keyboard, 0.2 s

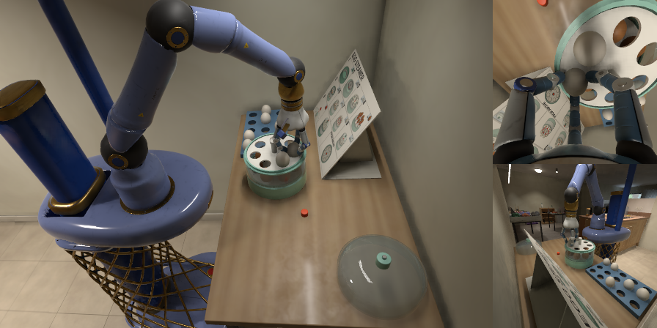R 64 625 745, 0 100 0, -58 0 82, 37, tips 0 -26 146, 23 14 146, -23 13 146. Base. Camera 780, -9 67 74, 99 13 0

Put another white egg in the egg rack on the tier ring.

> z2 thumb 0 -3 0 index 3 2 0 middle -3 1 0
